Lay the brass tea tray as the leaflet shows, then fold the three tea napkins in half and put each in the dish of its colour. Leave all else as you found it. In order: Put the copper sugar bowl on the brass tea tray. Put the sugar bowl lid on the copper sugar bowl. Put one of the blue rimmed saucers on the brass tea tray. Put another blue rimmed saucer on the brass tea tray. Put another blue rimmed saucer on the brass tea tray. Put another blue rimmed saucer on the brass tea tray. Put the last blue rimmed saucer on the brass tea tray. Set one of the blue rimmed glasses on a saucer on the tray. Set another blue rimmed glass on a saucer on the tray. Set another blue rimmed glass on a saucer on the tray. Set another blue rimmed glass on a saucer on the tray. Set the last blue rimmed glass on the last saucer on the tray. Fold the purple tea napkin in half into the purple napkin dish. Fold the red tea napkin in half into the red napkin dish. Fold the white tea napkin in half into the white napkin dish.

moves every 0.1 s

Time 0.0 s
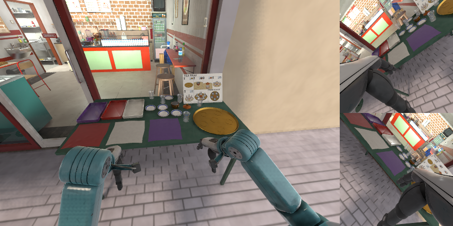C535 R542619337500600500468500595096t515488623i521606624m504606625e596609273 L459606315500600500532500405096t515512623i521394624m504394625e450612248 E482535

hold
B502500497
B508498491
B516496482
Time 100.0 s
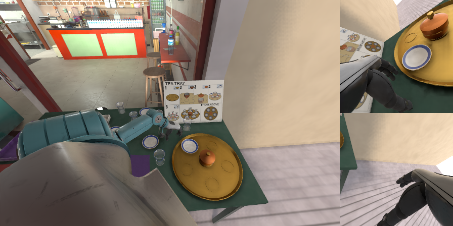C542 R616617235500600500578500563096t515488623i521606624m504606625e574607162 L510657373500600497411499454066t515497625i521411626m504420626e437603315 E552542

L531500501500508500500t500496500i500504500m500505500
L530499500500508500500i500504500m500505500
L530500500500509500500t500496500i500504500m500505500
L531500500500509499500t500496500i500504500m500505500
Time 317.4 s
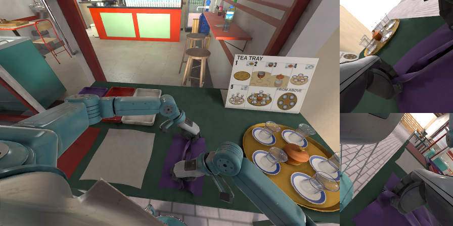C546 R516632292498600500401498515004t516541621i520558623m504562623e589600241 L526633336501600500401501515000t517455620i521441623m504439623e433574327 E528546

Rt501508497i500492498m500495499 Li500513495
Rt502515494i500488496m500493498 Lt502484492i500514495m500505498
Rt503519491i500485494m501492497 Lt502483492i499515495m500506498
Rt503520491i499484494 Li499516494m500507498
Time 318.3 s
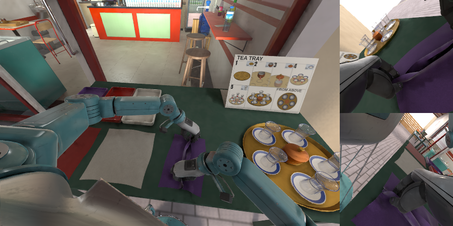C546 R516632292498600501401498515001t515542622i519557624m504558624e589600242 L526632336500600500401500515000t517455621i522441624m504441624e433574327 E528546

R502499500t503523489i500481492 L500498500
R502497500 L500495500
R502494500i501480491m500491496 L501492500i498519493
R500490500t504524488 L501489500i498519492m501507497
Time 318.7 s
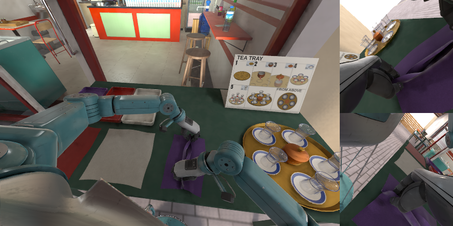C546 R516630292498600500401498515000t514542622i517557624m504557624e589600242 L526630336500600500401500515000t517456621i522441625m504442624e433573327 E528546

R500488500 L500488500t501479490
R500488500i504480492 L500488500t501478489m501508497
R500489500 L500489500i498519492
R500491500 L500491500
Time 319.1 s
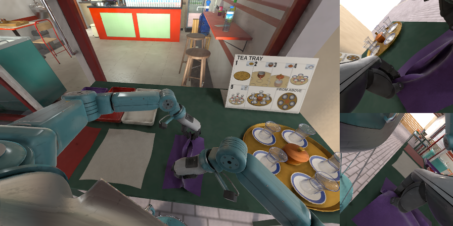C546 R516625292498600501401498515000t513542622i516557625m503556624e590598244 L526625336500600500401500515000t518456621i523442625m505443624e432571328 E528546

Rm501491496 Lt501477489
Rt505525488 Lm500508496
Ri503480491
Li495520491m500509496
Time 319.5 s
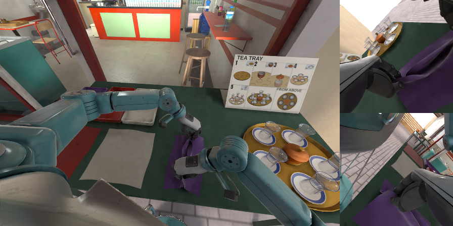C546 R516625292498600500401498515000t516542622i524556625m503556624e590598244 L526625336500600500401500515000t518456622i525441625m504443624e432571328 E528546

Ri501479491 Lt501477488
Rt503523489i493484493m501492497
Ri494485493 Li497521491
Ri500482491
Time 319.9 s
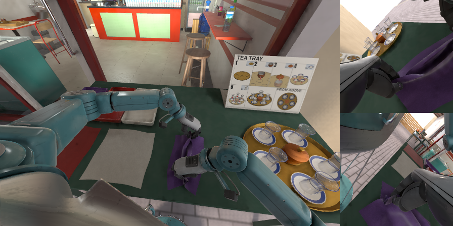C546 R516625292498600500401498515000t511545621i519554625m503557625e590598244 L526625336500600500401500515000t516455622i519441625m504443624e432571328 E528546

Rt508523489i501481491m502488495
Lt504477488
hold
hold
Rt507524488m500487494
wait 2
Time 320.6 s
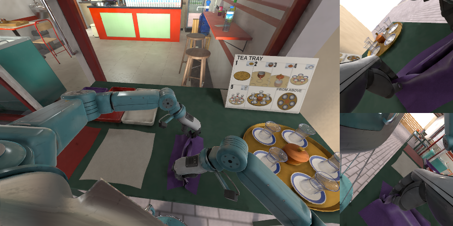C546 R516625292498600500401498515000t512546622i522553625m504557626e590598244 L526625336500600500401500515000t514455622i516441625m504444624e432571328 E528546

Ri497481491
hold
hold
Ri498480490
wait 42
R500506500 L500506500
R500511500 L500511500
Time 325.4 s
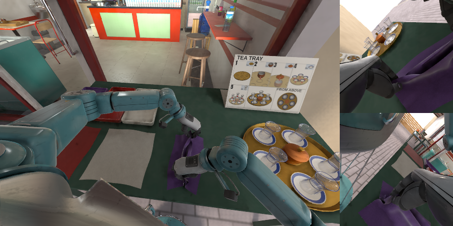C546 R516626292498600500401498515000t511546622i520553625m503557626e590598244 L526626336500600500401500515000t514455622i516441625m504444624e432571328 E528546

R500514500 L500514500
R500513500 L500513500
R500511500 L500510501
R500509500 L500508501
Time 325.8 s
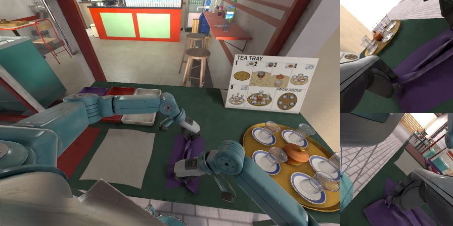C546 R516631292498600500401498515000t511546622i520553625m503557626e590600242 L526631336500600500401500515000t514455622i516441625m504444624e433573327 E528546

R500506500 L500506500
R500506500 L500505500
Rt506516493i499486494m501491496 Lt503484493i504517493m501505497
Rt505500500i500498498m501498498 L500503500t502499500i504508498m501500500
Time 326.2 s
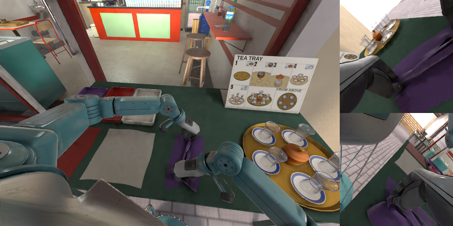C546 R516632292498600501401498515000t511546622i520553625m503557626e589600242 L526632336501600500401501515000t515455622i517441625m504444624e433574327 E528546

Rt504489503i501506500m501503499 Lt500510503i503500500m500497501
Rt504487503i501507500m501503499 Lt499512503i501499500m499497501
Rt505487503i500506501m501504500 Lt499512502i501497500m499497501
Rt503488502 Lt500506501
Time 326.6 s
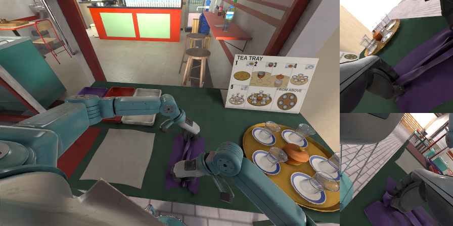C546 R516632292498600501401498515006t514539623i521560625m504560625e589600242 L526632336501600500401501515008t515464624i521441625m504441625e433574327 E528546

R501502500t503489502m500501500 Lt500506501
Rt503487502i500504500m500502500 Lt500507501i501496501m500495501
Rt502485502i500506500m500503500 Lt500510501i501493501m500492501
Rt502485502i500506500 Lt500511501
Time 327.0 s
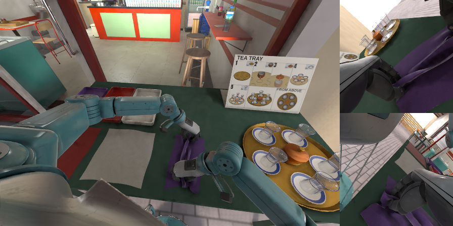C546 R516632292498600501401498515015t516533624i521563625m504562625e589600242 L526632336501600500401501515014t515468624i522438625m504438625e433574327 E528546

Rt501486501i500502500m500502500 Li500493500m501493500
Rt501485501i500501500m500503500 Lt500508500i500494500m501494500
Rt501484501i500502500m500505500 Lt500510500i499492500m501492500
Rt500485501 Lt500510500i499493500m500493500
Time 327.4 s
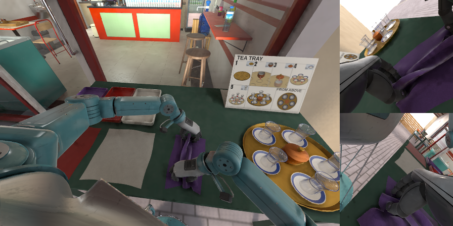C546 R516632292498600501401498515026t516525624i521567626m504566625e589600242 L526632336501600500401501515028t515475624i522432625m505431625e433574327 E528546

hold
Rt500487500i500504500m500504500 Lt501510500i500492500m500493500
Rt500487500i500505500m500504500 Lm500494500
Li500494500
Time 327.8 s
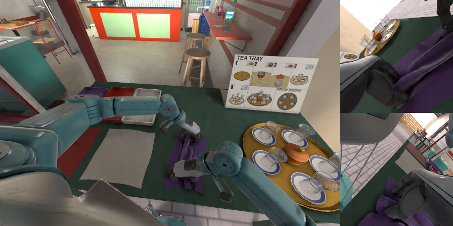C546 R516632292498600501401498515038t516518624i521571626m504571625e589600242 L526632336501600500401501515043t515483624i521425625m505424625e433574327 E528546

Lt500494500i500502500m499501500
Rt500493501 Lt501480497i500512498m500507499
Rt500495501 Lt502469493i499520496m500511498
Rt500492501i500504500m500505500 L500502500t503467490i499520495m500511497
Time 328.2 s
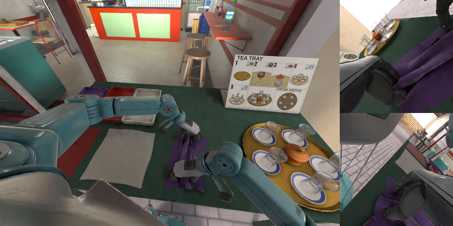C546 R516632292499600501401499515043t516515624i521573626m504573625e589600242 L526633336500600500401500515022t516469622i521434623m504429624e433574327 E528546

Rt500492500 Lt501487496i500507499m500504499
Lt499513504i500490503m500495502
Rt500493500m500501500 Lt498527507i501483504m500489503
Lt498526506i500483503
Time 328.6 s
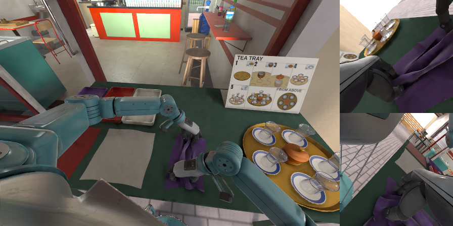C546 R516632292499600501401499515048t515514624i521577626m504577625e589600242 L526633336500600500401500515019t516467622i521435624m504430624e433574327 E528546

Rt499495501 Li501484502m500491502
Lt500510501i500488501m500494501
Rt499496501 Lt500508500i500491500m500495501
Lt500508500i500494500
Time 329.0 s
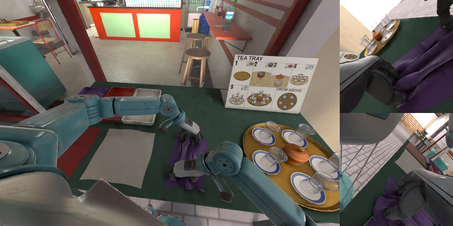C546 R516632292499600501401499515047t515514625i521577626m504577625e589600242 L526632336501600500401501515045t515481624i521420626m504422625e433574327 E528546

Lt500507500
Rt500493500i500504500m500504500 Lt500508500m499494501
Rt500492500 Lt500508500i500501500m499492501
Rt500491499 Lt500508500
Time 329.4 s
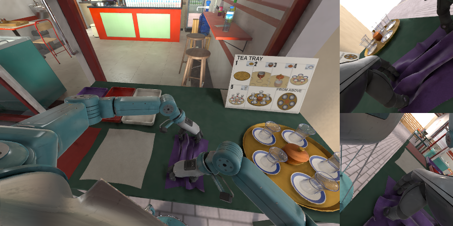C546 R516632292499600501401499515050t515514625i521580626m504580626e589600242 L526632336501600500401501515054t515489624i521417626m504421625e433574327 E528546

Li500502500m500492501
Rt499490499i500502500m500502500 Lt500506499i500498500m500489500
Rt500487499i500505500m500505500 Lt501505499i500497500m500487500
Rm500504500 Lt500502500i500496500m500488500
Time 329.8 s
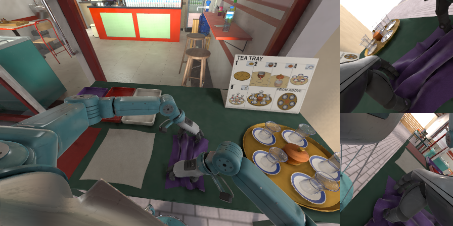C546 R516632292499600501401499515057t515510624i521582626m504582625e589600242 L526632336501600500401501515064t515495624i521417625m504414625e433574327 E528546

Rt500488500 Lt500498501i500496500m500491500
Lt500495501i500502500m500501500
Rt500500501i500498500m500498500 Lt500488500i500507499m500507500
Rt501510500i500494499m500496499 Lt501479499i500513499m500511500
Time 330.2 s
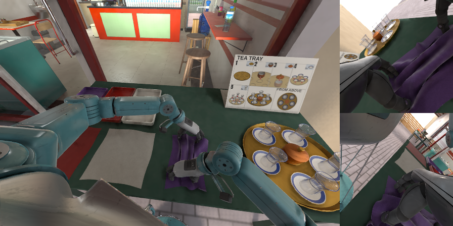C546 R516632292499600501401499515065t514505624i521585626m504585625e589600242 L526632336501600500401501515065t515494624i521418625m504411625e433574327 E528546

Rt501518499i500489499m500494499 Lt502472497i500517498m500512499
Rt502520499i500489499m500494499 Lt501479497i500511498m500509499
Rt501510500i500497500m500499500 Lt501493499i500501500m500503500
Rt500499501i500508501m500506501 Lt499514502i500486502m500494501
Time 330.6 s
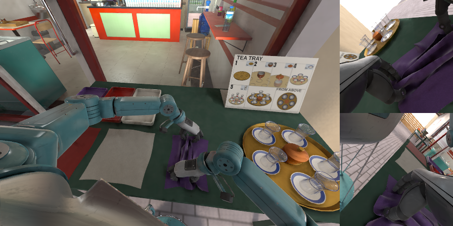C546 R516632292499600500401499515046t515515624i521574625m504579624e589600242 L526632336500600500401500515028t516470622i521433623m504421624e433574327 E528546

Rt500490500i500515501m500511501 Lt499525502i500479502m500490501
Rt500489499i500513500 Lt499523501i500479501m500489501
Rt500489499 Lt500520500i500483500m500491501
Rt500489500 Lt500515499i500488499m500494500
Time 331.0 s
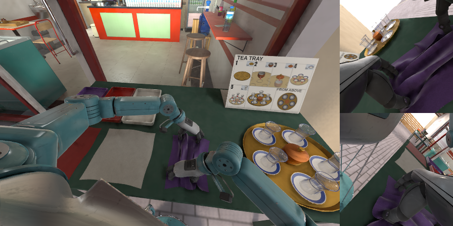C546 R516632292499600501401499515065t515508624i521589625m504588625e589600242 L526632336501600500401501515067t515493624i521411626m504413625e433574327 E528546

Rt500490500 Lt500510499i500496499m500494500
Rm500502500 Lt500501500i500501500
Rm500501500 Lt500496501m500498501
Lt500487501i500507501m500503500
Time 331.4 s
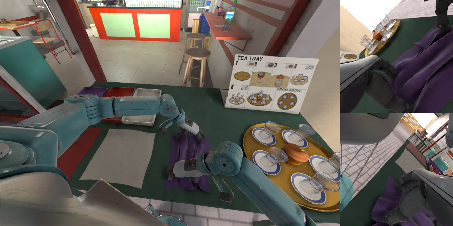C546 R516632292499600501401499515071t515503625i521590625m504590625e589600242 L526632336501600500401501515076t515501624i521408625m504411625e433574327 E528546

Lt501481501i500510501m500506501
Rt501492499i500503500m500504500 Lt501480500i500511501m500506500
Rt501490499i500504500m500505500 Lt501488500i500505500m500502500
Rm500506500 Lt500503500i500496500m500495500
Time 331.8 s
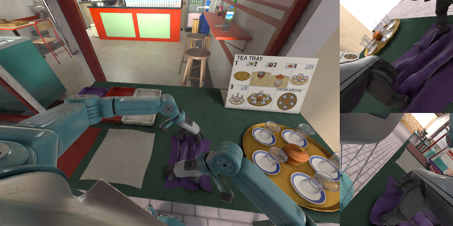C546 R516632292499600501401499515079t515498624i521592625m504591625e589600242 L526632336500600500401500515055t515486625i521416626m504417625e433574327 E528546

Lt500513499i500491499m500490500
Rm500505500 Lt500515499i500490499m500491500
Rt500499500m500505500 Lt500515499i500492499m500494500
Rt500501500 Lt500512499i500497500m500495500
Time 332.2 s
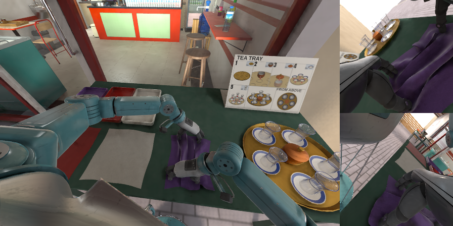C546 R516632292498600501401498515084t516494624i521593625m504594625e589600242 L526632336501600500401500515076t515499624i521406625m504409625e433574327 E528546

Rt500502500 Lt500503500m500495501
Rt500505501i500497500m500499500 Lt500499500i500501500m500495501
Rt500511502i500493501m500496501 Lt500496501m500494501
Rt500513502i500492501 Lt500500501i500498500m500491501
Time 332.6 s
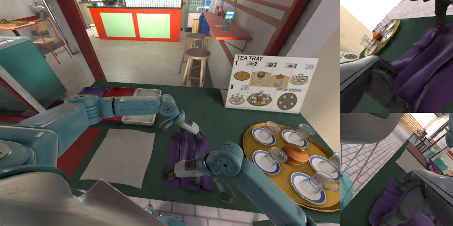C546 R516632292498600501401498515081t515496624i521591625m504594625e590600242 L526632336501600500401501515079t515502624i521406625m504409625e433574327 E528546

Rt500509501i500497500m500498500 Lt500503500i500496500m500488500
Rt500501500i500506500m500502500 Lm500488500
Rt500496500i500511500m500505500 Lm500489500
Ri500510500 Lt500502500
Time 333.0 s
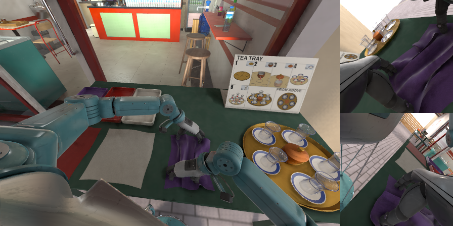C546 R516632292499600501401499515079t515499625i521593626m504594625e589600242 L526632336501600500401501515087t515504624i521402625m504402625e433574327 E528546

Rt500495499m500506500
Rt500493499i500503500m500506500 Lt500503500i500497500m500491499
Rt500490498i500505499m500508499 Lt500504500i500496500m500489499
Rt500491498m500509499
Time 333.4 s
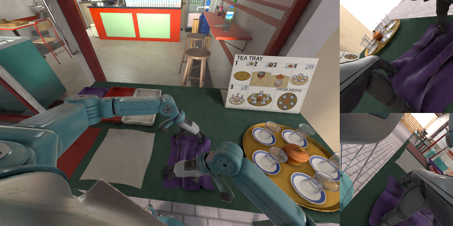C546 R516632292499600501401499515091t515494625i521600626m504599625e589600242 L526632336501600500401501515094t515507624i521399625m504395625e433574327 E528546

Rt500493498i500502500 Lt500503499
Rt501494498i500502500m500504500 Lt501506498i500497499m499494499
Rt501492497i500503499 Lt501508498i500496499
Ri500503499 Lt501508498
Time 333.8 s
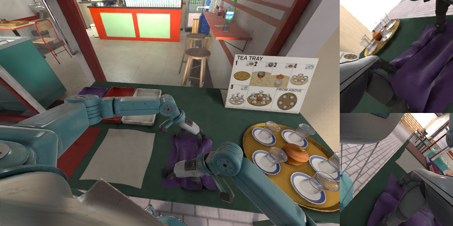C546 R516633292499600501401498515096t515486622i521604625m504606625e589600242 L526632336501600500401501515096t515511623i521396625m504390625e433574327 E528546

Rt500499500 Lm500497499
Rt500503501 Lm500498500
Rt500504502m500502501 Lt500499500m501500500
Rt500503501 Lt499497501m500501500
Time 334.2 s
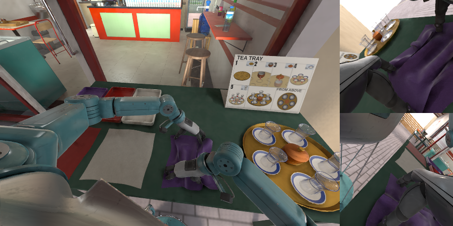C546 R516633292498600501401498515096t515486622i521606624m504606625e589600241 L526633336501600500401501515096t516515622i521394624m504389625e433574327 E528546

Lm500502500
Lm500503501
Lt500496501i500502501m500504501
Lt500492502i500505502m500506501
Rm499502499 Lt500490503i500507502m500507501
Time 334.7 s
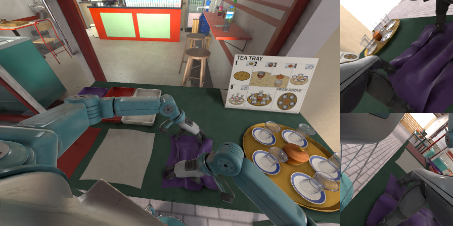C546 R516632292498600501401498515096t515487623i521606624m504606626e589600241 L526632336501600500401501515096t515511623i521396625m504391625e433574327 E528546

hold
Lt500493502i500504501m500508501
Lt500496501i500501500m500505500
Lt500499500i500498499
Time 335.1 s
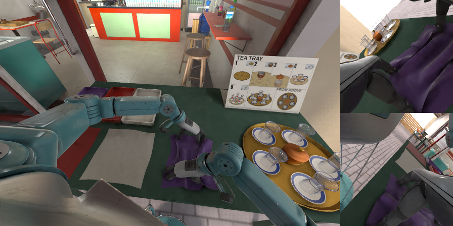C546 R516633292498600501401498515096t515487623i521606624m504607625e589600241 L526632336501600500401501515089t515505625i521404627m504398625e433574327 E528546

Rt500501500m500502500 Lt500501500m500501500
Lm500501500
Lt500501500
hold
Rm500501500 Lt500502500
Li500496499
Rt500501500
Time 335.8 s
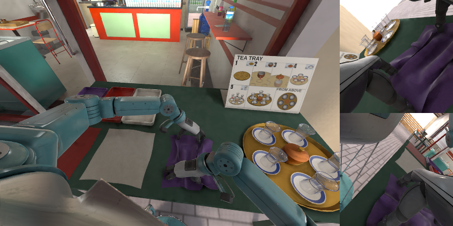C546 R516633292498600501401498515096t515488623i521606624m504607625e589600241 L526632336501600500401501515090t515506625i521403627m504398625e433574327 E528546

hold
Rt500500501 Li500498499
Rm501501500
hold
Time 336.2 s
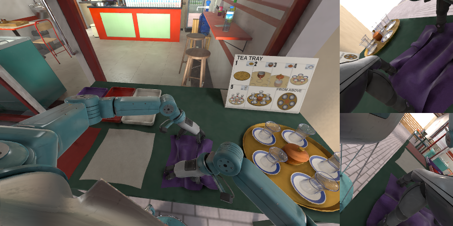C546 R516633292498600501401498515096t515488623i521606624m504607625e589600241 L526632336501600500401501515091t515506625i521403627m504398625e433574327 E528546

Rt500499500
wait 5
Rm499500500
hold
hold
R500497500 L499498500i500497499
R500491500i500499500m500499500 L499492500t500502500i500496499m500499501
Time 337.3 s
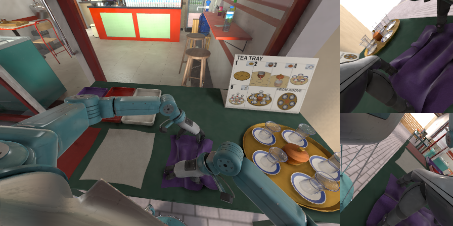C546 R516632292498600500401498515096t515488623i521606624m504607625e589600241 L526632336500600500401500515091t515507624i521403627m504399625e433574327 E528546

R500485500t500501500 L500486500t500503499i500494498m500498500
R501482500t500502501i500498501m501497500 L501482500t500497500i500495498m500504500e499489505
R506483502500497499500t500508501i500495500m500492500 L503484499500496501500t500492500i500503499m500510500
R512486503500493498500t500511501i500491500m500488500 L505487498500493501500t500488500i500507499m500512500
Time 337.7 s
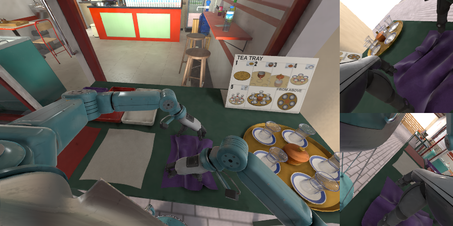C546 R517625292499600501401499512092t515493624i521599626m504601625e590598244 L526625336500600500401500512084t515503625i521403627m504404625e433570328 E528546

R516491504t500515501i500489500m500488500 L506491496500495501500m500512500
R515494503t500512500i500490499m500488500 L506494496t500492499i500508499m500512500
R509497502t500512500i500490500m500488500 L504497497t500490500i500511500m500505500
Rt500503500i500499500m500498500 Lt500494500i500505500m500505500
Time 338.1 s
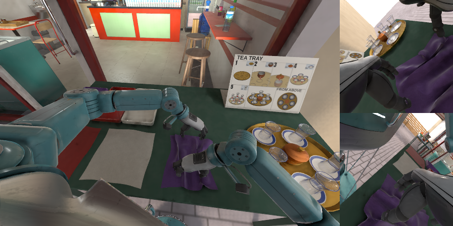C546 R522623293500600501400500509063t515508624i521586625m504586625e593595245 L528623334499600500400499509061t515492624i521415626m504416625e434570329 E528546

Rt501515499i500492500m500495499 Lt500495500i500505500m500503500
Rt500504500i500496500m500496500 Lm500502500
Ri500496500 Lt500488499i500509499m500505499
R500500500t500504500i500497500 Lt500498500i500501500m500501500
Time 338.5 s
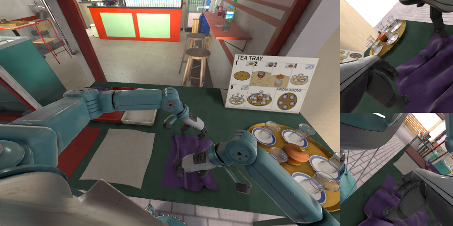C546 R522623293500600501400500509053t515514624i521582626m504582625e593595245 L528623334499600500400499509049t515484624i521421625m504420625e434570329 E528546

R505500502500500502500t500499500i500499500 L497500501500500499500t500490499i500506499m500505499
R511499505500500504500t500502500i500497500m500499500 L494500501500500498500t500502500i501500500m500501500
R517499508500500505500t500510499i500492499m500495499 L491500502500500496500
R520498510501500506500t500502500i500496500m500496500 L490501502500500495500t500502501i500501501m500501501
